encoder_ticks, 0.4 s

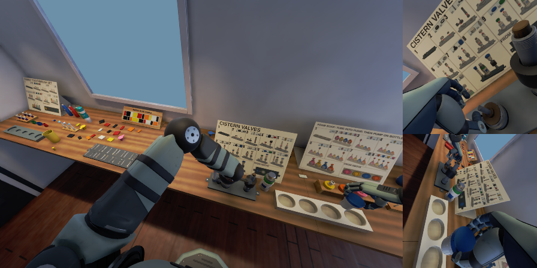R joints 136 55 -10 72 -14 -52 -88, 481 -494 213, -1 0 -100, 65 76 0, 46, tips 12 11 105, 18 69 105, 4 70 105, -11 63 102. L joints 109 -12 41 94 49 20 29, 511 -13 108, 1 -8 -100, -98 -20 0, 18, tips 14 -18 91, 14 -61 91, 5 -37 62, -8 -34 56. Torso joints 833. Base. Head 16 44. Camera 134 19 750, 69 20 -70, 28 -96 0
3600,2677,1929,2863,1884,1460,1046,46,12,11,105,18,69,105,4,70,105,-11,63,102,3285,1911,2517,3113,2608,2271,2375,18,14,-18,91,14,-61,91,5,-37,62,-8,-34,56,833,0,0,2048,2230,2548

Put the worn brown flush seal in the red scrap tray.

3599,2677,1929,2864,1884,1461,1045,31,13,33,101,17,56,104,3,62,104,-11,62,102,3204,1905,2492,3060,2592,2317,2353,18,14,-18,90,14,-61,91,5,-37,62,-8,-34,55,834,0,0,2048,2230,2548
